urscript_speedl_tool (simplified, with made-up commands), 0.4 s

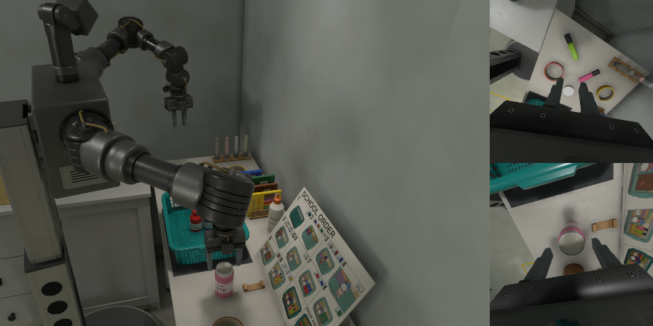R -26 848 849, 0 100 0, 96 0 27, 75. L -252 719 1540, 0 100 0, 85 0 53, 31. Base. Camera 1820, 2 51 86, 100 -4 0

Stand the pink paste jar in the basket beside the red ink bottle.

right: speedl(in_tool([0.004, 0.001, 0.089, 0.00, 0.00, 0.00]), a=5)
right: rq_move(80)
left: speedl(in_tool([0.000, 0.000, 0.000, 0.00, 0.00, 0.00]), a=5)
left: rq_move(184)
set_base([0.000, 0.000, 0.000])
